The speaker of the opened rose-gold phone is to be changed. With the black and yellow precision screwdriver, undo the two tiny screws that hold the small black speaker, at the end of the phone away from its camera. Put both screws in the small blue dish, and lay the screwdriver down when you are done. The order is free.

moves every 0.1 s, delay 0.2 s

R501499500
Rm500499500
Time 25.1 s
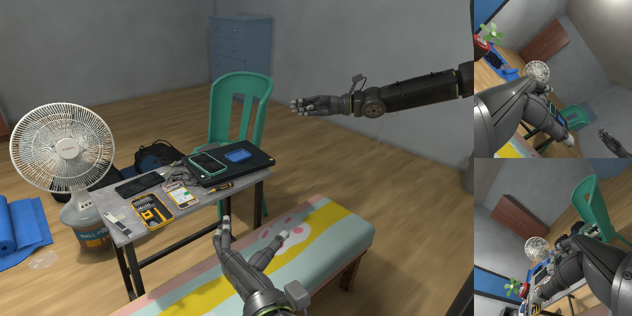C530 R548573460405508469471521593080t513490603i518589604m503589605r489590602l476588586e655534421 L507582338532491594594497467080t513510603i518411604m503411605r489410602l476412586e569548260

Ri498500500m500484499r500491501l500498501
Ri496500500m500463488r500464495l502480506 L501499499
R500500499i496500500m501453468r502447473l505455497
Ri497500500m502465463r502457456l506449473
Rm501485473l503468461
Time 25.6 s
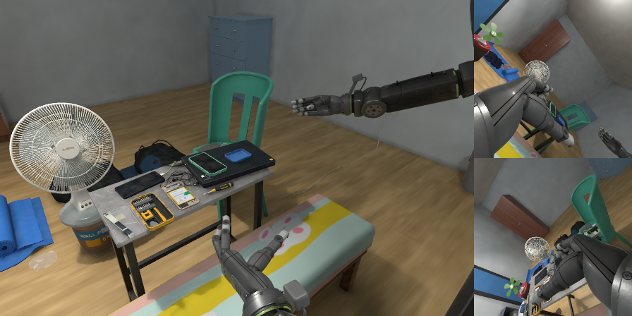C530 R548573460405508469471522593077t513490603i516589604m503571603r489576603l477582589e655534421 L507582338533491594594497467080t513510603i518411604m503411605r489410602l476412586e569548260

Rl502490471
Rm500499495r500500495
Rm500500496r500501496l501500495
Rl500501497
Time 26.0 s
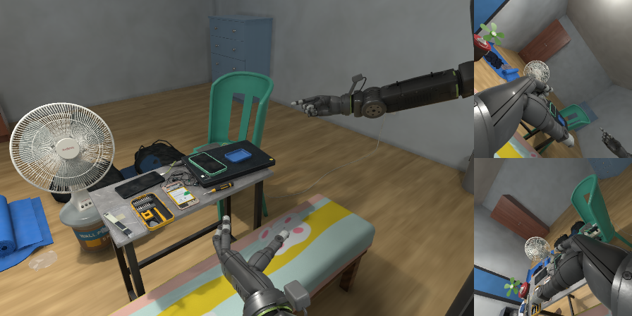C530 R548574460405508469471521593060t513489603i513589604m505537566r491533560l482532555e655534421 L507582338532491594594497467080t513510603i518411604m503411605r489410602l476412586e569548260

Li501500500r500509501l500502501
Rr500500499l500500499 Lm501500500r500536496l502520506
Li502500500m502500500r502554473l505545497
Lr502543457l506551473
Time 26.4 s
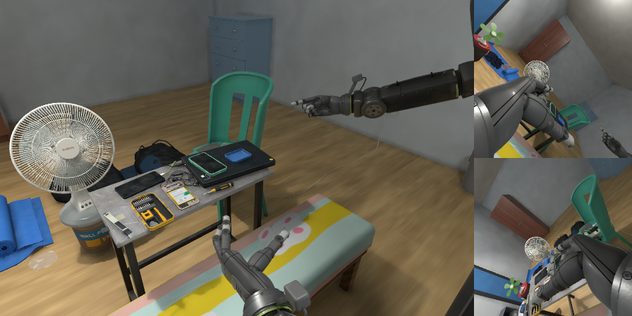C530 R548574460405508469471521593061t513489603i513589604m505537562r491534556l482533551e655534421 L507582338532491594594497467080t513510603i518411604m503411605r489410602l476412586e569548260

Lr502520462l503532461
Ll501510471
Ll501500488
Lr500499496l501500495
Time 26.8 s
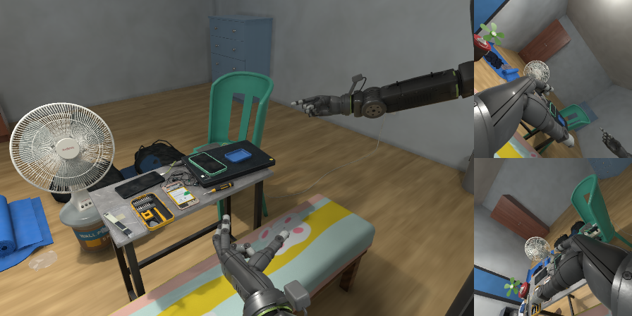C530 R548574460405508469471521593061t513489603i513589604m505537562r491534556l482533550e655534421 L507582338532491594594497467080t513510603i520411604m505411605r491467564l482468564e569548260

R501501500 L501501500
R501505500e500505500 L501505500e500506500
R501511500e500512500 L500511500e500512500
R501517499e501519500 L500518500e500519500
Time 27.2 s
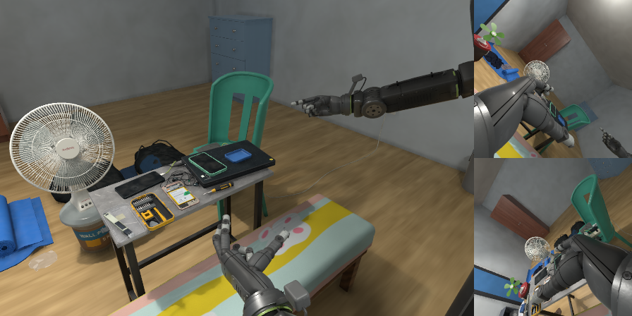C530 R548574460405508469471521593061t513489603i513589604m505537562r491534556l482533550e654534421 L507582338532491594594497467080t513511603i520411604m505411605r492466556l482468551e569548260

R500523499e500524500 L500524500e500524501
R500529499e498528500 L501530499e499527503
R500532500e498529500 L501532499e499528504
R501530500e498528500 L501530500e499527502
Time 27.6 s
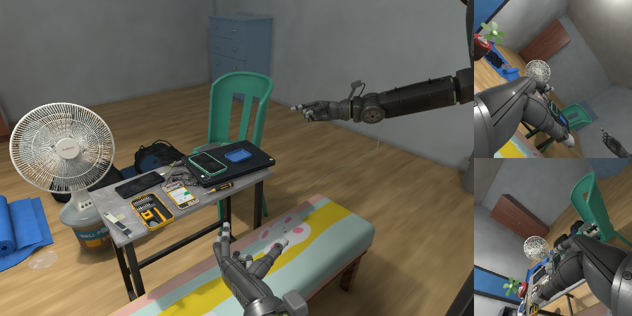C530 R548579460405508469471521593061t513489603i513589604m505537562r491534556l482533550e655539421 L507588338532491594594497467080t513511603i520411604m505411605r492466556l482468550e569553260

R501528500e499527500 L500527500e499527501
R501526499e500527500 L500526500e500527500
R501527499e500527500 L500527499e500527500
R500525499e500527500 L501526499e500527499
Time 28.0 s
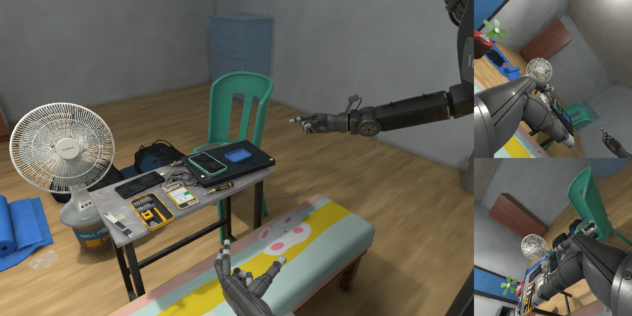C530 R548589460405508469471522593061t513489603i513589604m505537562r491534556l482533550e654549421 L507598338532491594594497467080t513511603i520411604m505411605r492466556l482468550e569562261

R500526500e500527500 L501526499e500527500
R500526500e500527500 L501527500e500527500
R501526500e500527500 L500526500e500527500
R501526499e500527500 L500526500e500527500
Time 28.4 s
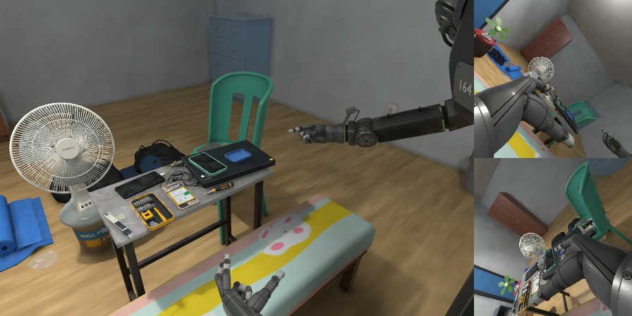C530 R548598460405508469471522593061t513489603i513589604m505537562r491534556l482533550e654558421 L507607338532491594594497467080t513511603i520411604m505411605r492466556l482468550e569572261

R501526499e500526500 L500526499e500527499
R501527499e500527500 L501527499e500527500
R500526500e500527500 L501526499e500527500
R500526500e500527500 L501526500e500527500
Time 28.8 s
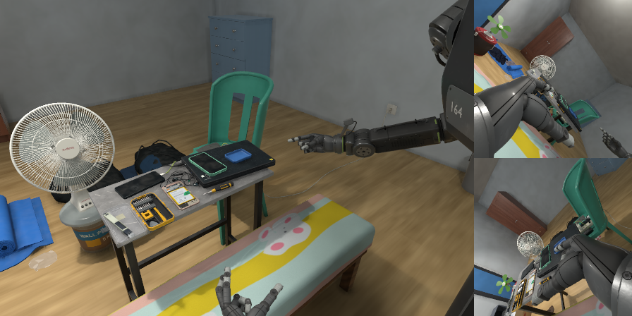C530 R548607460405508469471521593061t513489603i513589604m505537562r491534556l482533550e654567421 L507616338532491594594497467080t513511603i520411604m505411605r492466556l482468550e569581261

R500526500e500527500 L500526500e500527500
R501526499e500527500 L500526500e500527500
R501525499e501526500 L500525500e500526499
R501521500e502525500 L501522500e501525496
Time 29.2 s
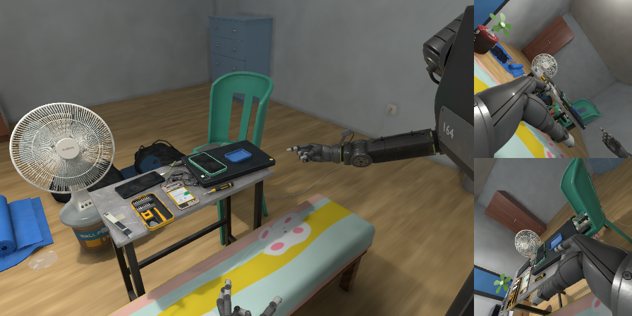C530 R548616460405508469471522593061t513489603i513589604m505537562r491534556l482533550e654576421 L507625338532491594594497467080t513511603i520411604m505411605r492466556l482468550e569590261

R500516500e502520501 L501516499e501521495
R500509500e502513501 L501509499e501514497
hold
hold
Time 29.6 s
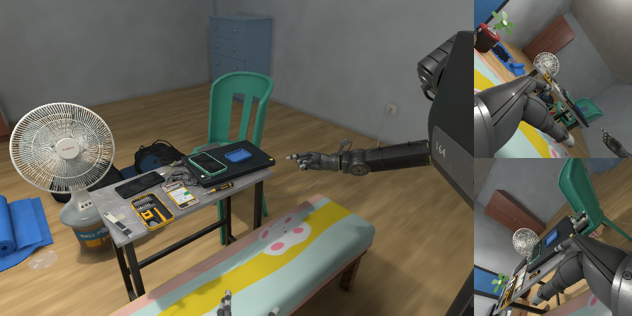C530 R548624460405508469471522593061t513489603i513589604m505537562r491534556l482533550e654584421 L507633338532491594594497467080t513511603i520411604m505411605r492466556l482468550e569598260

hold
R495499500503499496500t500501500i500499500
R488498500506497491500t500506501i500494501
R481496501509496486500t500512501i500489501
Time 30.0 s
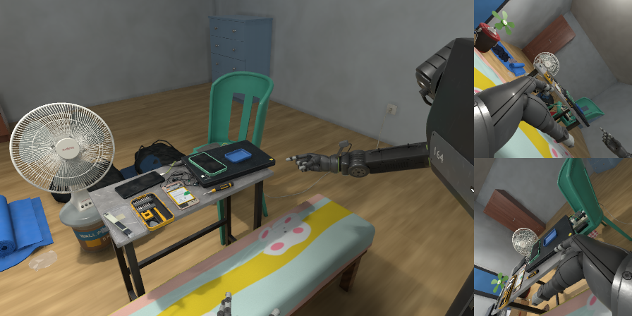C530 R548625460405508469471522593061t513489603i513589604m505537562r491534556l482533550e655585421 L507633338532491594594497467080t513511603i520411604m505411605r492466556l482468550e569600260

R477495501510495483500t500515501i500485501
R475494501511494481500t500513500i500486500
R474494501512494480500t500512500i500487500
R473494501512494480500t500513500i500488500
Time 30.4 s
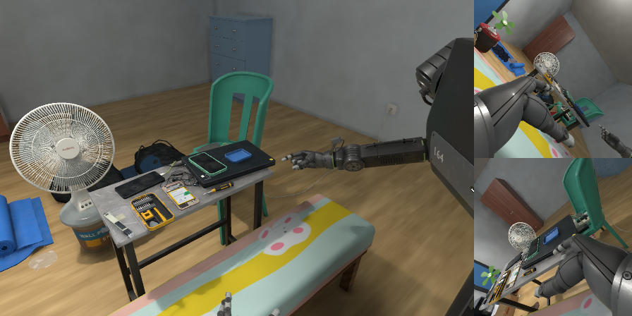C530 R542624461409523466470517594044t513501605i513577605m505537562r491534556l482533550e653584426 L507634338532491594594497467080t513511603i520411604m505411605r492466556l482468550e570600260

R473494501512494480500r500500499l500500499 L500500500
R473494501512494480500t500499500i500499500r501500500l501500500
R473494501512494480500t500501500i500499500r501500500
R472495500513494480500t500507499i500491499r500501500
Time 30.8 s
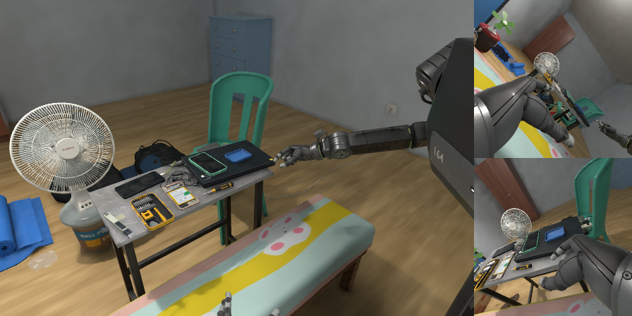C530 R533624461419548465467512593021t513515605i513562605m505537562r491534555l482533550e647581438 L507634338532491594594497467080t513511603i520411604m505411605r492466556l482468550e570600260

R471497500513494480500t501522495i502478494m501500498r499500498l500500498e458481540
R470500500512494480500t500501500i500499500m500500501r499500500l499500500e453481537
R469502501512495481500i499508501m500500501e449482533
R469504501512495480500r500500501l500500501e446488525
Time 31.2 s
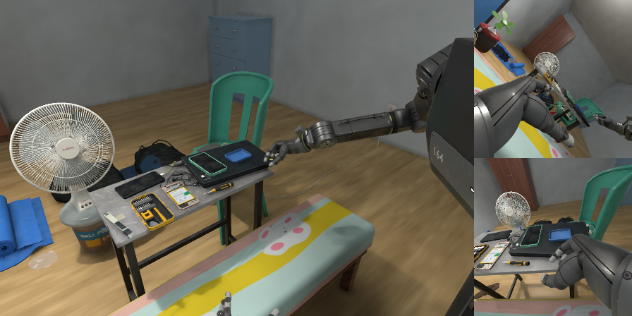C530 R525623461433567468463507593015t513519604i513557605m505537562r492534555l483533550e635576452 L507634338532491594594497467080t513511603i520411604m505411605r492466556l482468550e569600260

R469505502513494480500e446495516
R468505502512494480500e447503507
R468506501512494480500e447510499
R467506500512494481500e448515493
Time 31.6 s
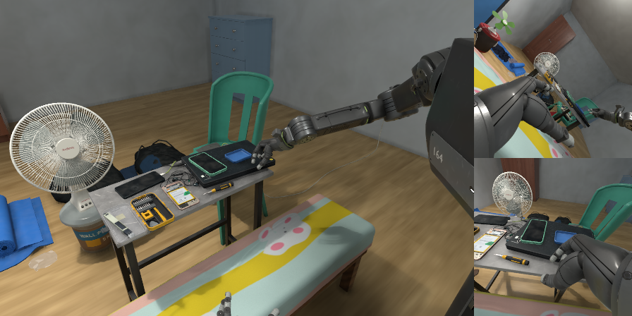C530 R514626461455586476458503591017t513518604i513560605m505537562r491534555l482533550e617572460 L507634338532491594594497467080t513511603i520411604m505411605r492466556l482468550e569600260

R468506499511494482500
R473504498510495485500
R479503498508496488500
R487501498
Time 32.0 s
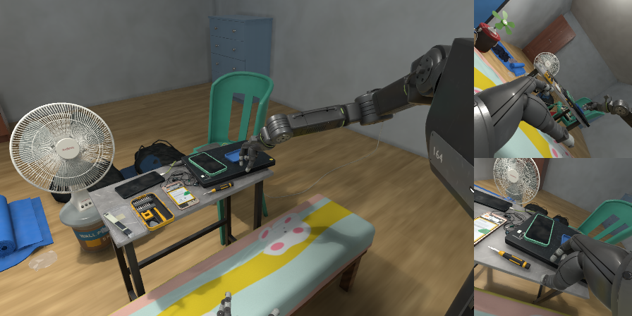C530 R505628462474595485453501588018t513517605i513560605m505537562r492534555l482533550e600576459 L507634338532491594594497467080t513511603i520411604m505411605r492466556l482468550e570600260

R494500499502499496500
hold
hold
hold
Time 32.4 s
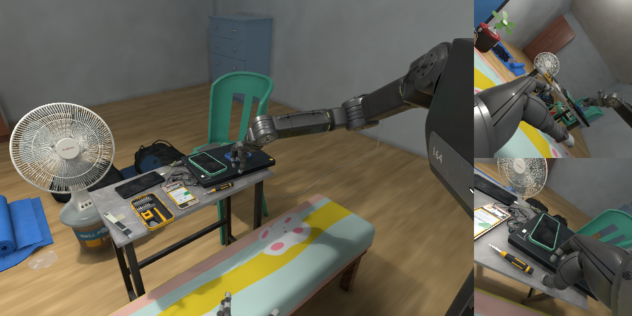C530 R498630462488599493449500586018t513517605i513560605m505537562r492534555l482533550e591578456 L507634338532491594594497467080t513511603i520411604m505411605r492466556l482468550e570600260

R500499499
hold
hold
hold
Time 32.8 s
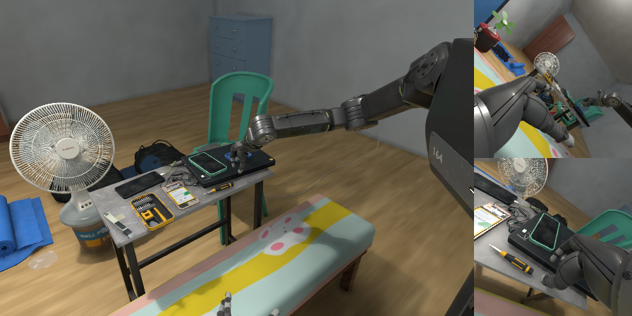C530 R498630462488599493449500586018t513517605i513560605m505537562r492534555l482533550e591578456 L507634338532491594594497467080t513511603i520411604m505411605r492466556l482468550e570600260

hold
hold
hold
hold
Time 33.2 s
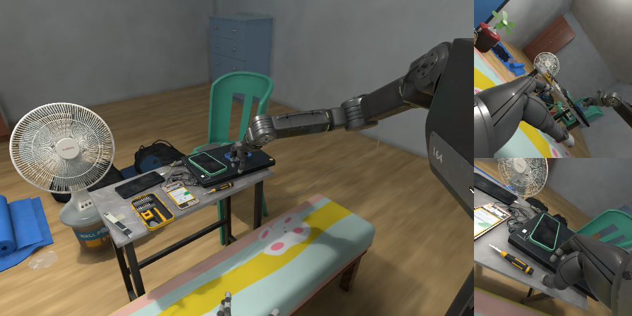C530 R498630462488599493449500586018t513517605i513560605m505537562r492534555l482533550e591579456 L507634338532491594594497467080t513511603i520411604m505411605r492466556l482468550e570600260

R502499499
hold
hold
hold
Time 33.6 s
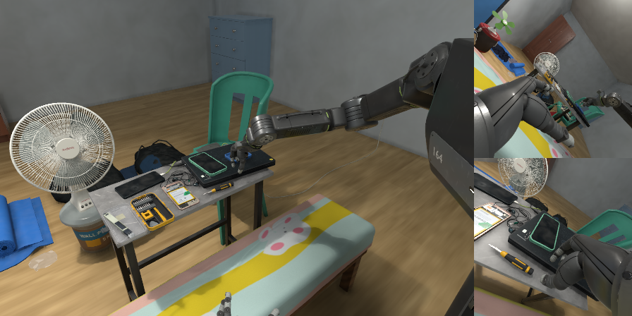C530 R498630462488599493449500586018t513517605i513560605m505537562r492534555l482533550e591579456 L507634338532491594594497467080t513511603i520411604m505411605r492466556l482468550e570600260

R492507495t500503500i500498500
R484515490t500505499i500497500
R478523486500499500500t501516496i502486497m500500498r500500498l500500498
R478526485t500501500i500499500m500500501r500500501l501500500
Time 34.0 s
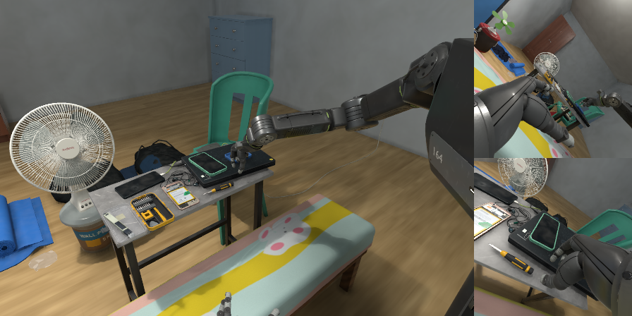C530 R498630462488599493449500586018t513518605i513560605m505537562r492534555l482533550e591579455 L507634338532491594594497467080t513511603i520411604m505411605r492466556l482468550e570600260

R483527489501499501500t501510498i501491498m500500499r500500499l500500499
R490526493t500494502i499506502m500500501r500500501l500500501
R497519497
R500510498
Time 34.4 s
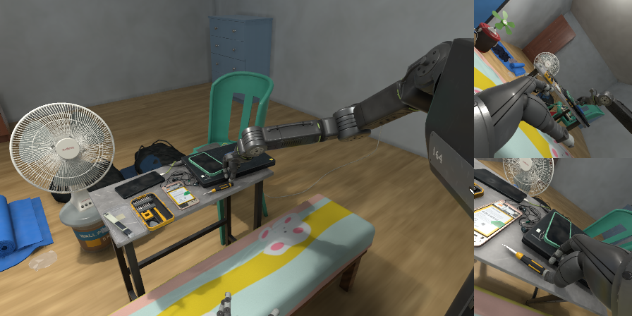C530 R491637458489599492448501586006t513526603i514553604m505537562r492533555l482533549e583584449 L507634338532491594594497467080t513511603i520411604m505411605r492466556l482468550e570600260

Rt499497500
hold
hold
hold
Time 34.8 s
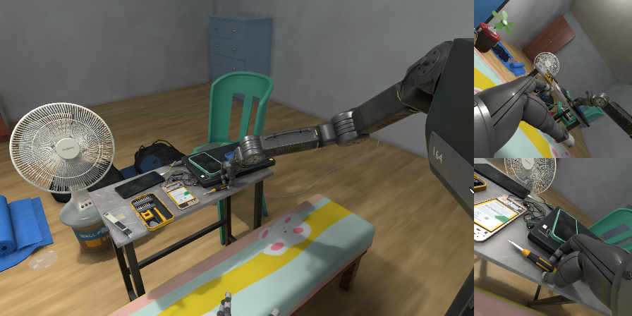C530 R490644457488599493448500585012t513522604i513557606m505537562r492534555l482533550e582586446 L507634338532491594594497467080t513511603i520411604m505411605r492466556l482468550e570600260

R501500500
R501501500
R501502500
R500503500
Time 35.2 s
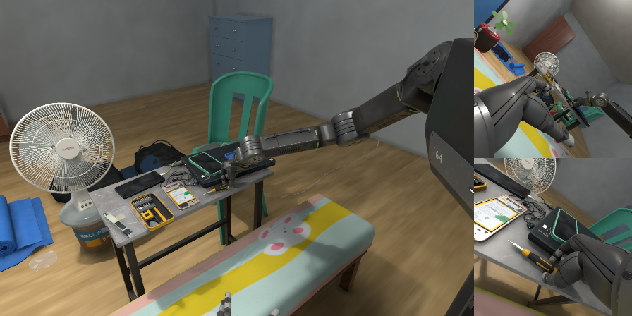C530 R490644457488599493448500585013t512522604i513557606m505537562r492534555l482533550e582586446 L507634338532491594594497467080t513511603i520411604m505411605r492466556l482468550e570600260

R500503499
R500502499
R501502499
R501503500
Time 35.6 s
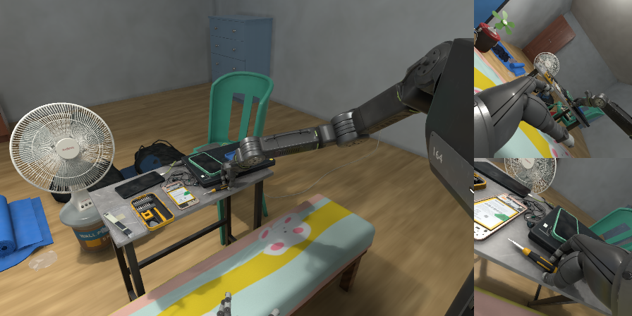C530 R490645457488599493448500585013t512522604i513557606m505537562r492534555l482533550e582586446 L507634338532491594594497467080t513511603i520411604m505411605r492466556l482468550e570600260

R501504500
R501499500
Rt500499501
hold
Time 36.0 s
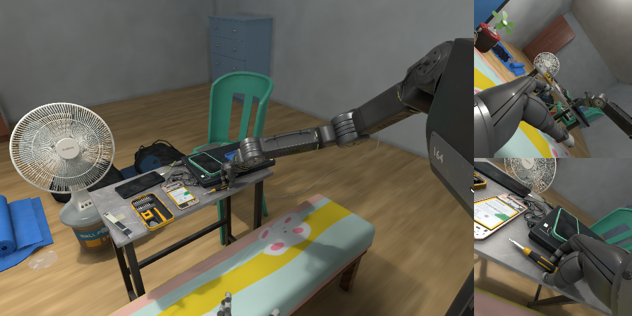C530 R490645457487599493448499585013t512521604i513557606m505537562r492534555l482533550e582587446 L507634338532491594594497467080t513511603i520411604m505411605r492466556l482468550e570600260

Ri499500499
hold
hold
Rt500499500i500500501
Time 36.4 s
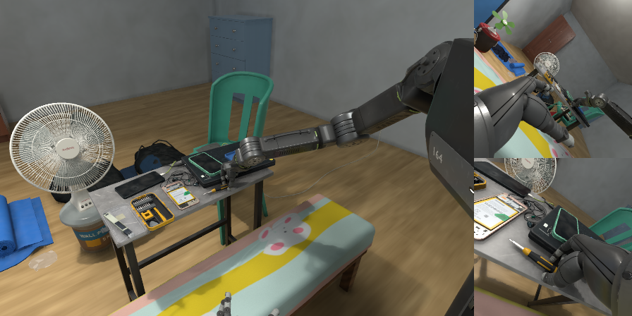C530 R490645457488599493448500585013t513522605i513557605m505537562r492534555l482533550e582587446 L507634338532491594594497467080t513511603i520411604m505411605r492466556l482468550e570600260

Rt500503500
R500499499t500506500i500496501
Ri501494500
Rt500506500i501493500
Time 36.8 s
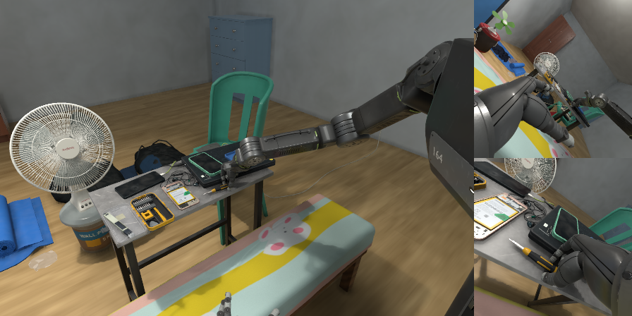C530 R490645457488599493448500585013t513522605i512558606m505537562r492534555l482533550e582587446 L507634338532491594594497467080t513511603i520411604m505411605r492466556l482468550e570600260

Rt500506500i501493500
R501499500499500500500t500506500
Rt500504498i500494498
R501500500t501510496i502488495m500500498r500500498l501500499
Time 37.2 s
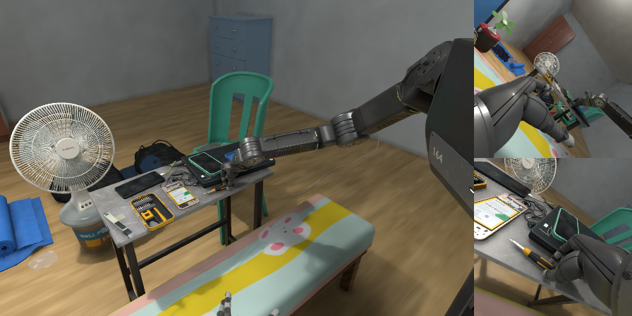C530 R490645457488599493448500585004t513528605i513552606m505537562r492534555l482533550e582587446 L507634338532491594594497467080t513511603i520411604m505411605r492466556l482468550e570600260

Rt502515494i503484493m500500497l501500498
Rt502517494r500500497
Rm500500497l501500498
Rr500500498l501500498
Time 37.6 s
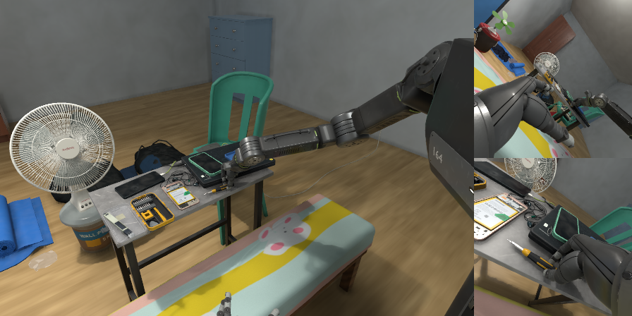C530 R490645457488599492448501585002t513528605i514550605m505537561r492534554l482533549e582586446 L507634338532491594594497467080t513511603i520411604m505411605r492466556l482468550e570600260

Rm500500497r500500498
Rt502516494r500500498l500500498
hold
Rm500500498r500500498l500500498
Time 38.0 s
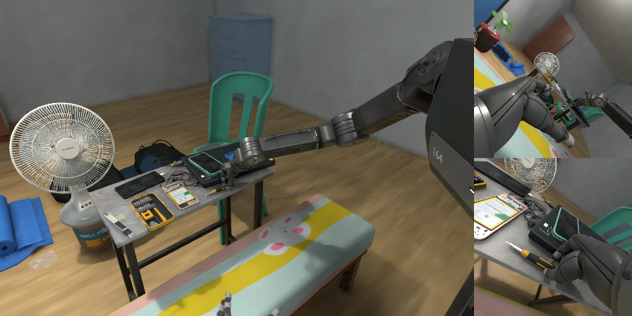C530 R490645457488599492448501585002t513529605i515550605m505537558r492533552l483533547e582586446 L507634338532491594594497467080t513511603i520411604m505411605r492466556l482468550e570600260

hold
hold
R500484500t502515495m500500498r500501499l500501499 L499496503498499505500t500495501i500508501m500506500
R500469499 L498492507497497511500t500489501i500514501m500511500
